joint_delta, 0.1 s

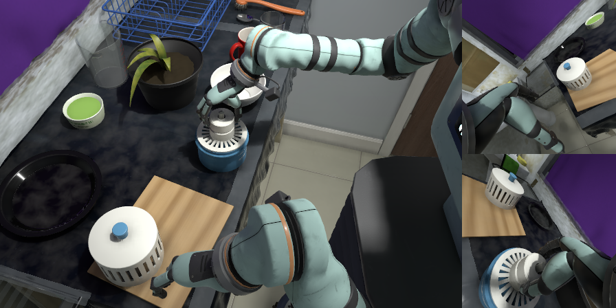R joints -3 36 0 116 58 -81 28, 398 -335 125, 0 0 -100, 98 18 0, 54, tips 14 4 104, 18 70 105, 3 71 105. L joints 17 -5 -22 128 37 -139 71, 395 89 242, 0 0 -100, -100 0 0, 81, tips 13 10 103, 18 -89 104, 3 -89 105. Torso joints 328. Base. Camera 341 273 768, 4 -62 -78, -100 -5 0

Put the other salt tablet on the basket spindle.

R500500500500500500500509t500495500i500507500m500506500 B500500500
